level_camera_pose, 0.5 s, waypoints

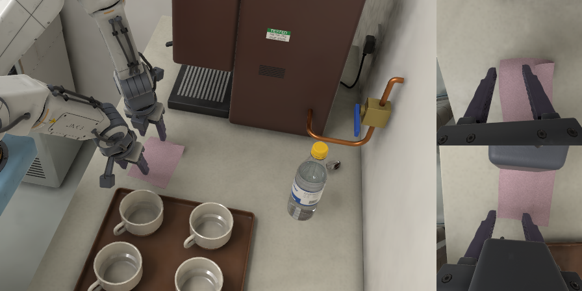R -145 855 699, 11 93 36, 96 0 -28, 42. L -113 855 807, 9 95 30, 96 0 -28, 42. Camera 893, 4 74 67, 100 -6 0
R464714425511593536596500472042 L472714452509595530596500472042

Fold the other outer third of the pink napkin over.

R462719427512593536595500469042 L471719453510595529595500469042
